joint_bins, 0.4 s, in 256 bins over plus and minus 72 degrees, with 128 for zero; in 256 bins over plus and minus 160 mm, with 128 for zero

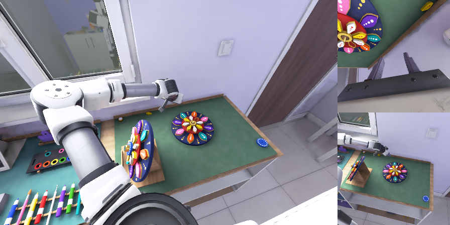R joints -30 108 105 109 112 48 -53, 805 -236 938, 54 -28 -79, 60 79 13, 54. Torso joints 643. Base. Camera 247 -25 1437, 67 -22 -71, -31 -95 0

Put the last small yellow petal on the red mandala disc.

119 128 132 122 113 106 212 125 127 128 128 128
